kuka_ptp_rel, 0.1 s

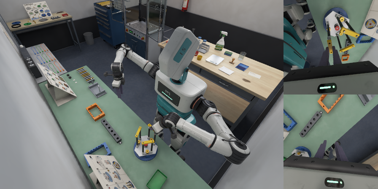R joints 139 65 -117 120 -65 96 101, 355 -295 1110, 0 0 -100, -77 -64 0, 37. L joints 114 56 -96 129 -63 63 -17, 341 78 1093, 3 -50 -87, 100 5 0, 15. Torso joints 399. Base. Camera 722 455 1935, -43 -56 -71, -79 61 0

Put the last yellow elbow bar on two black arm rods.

L: PTP_REL {A1 -0.36, A2 0.02, A3 -0.21, A4 0.11, A5 -0.45, A6 -0.28, A7 -0.02}
L: GRIP(0.0)
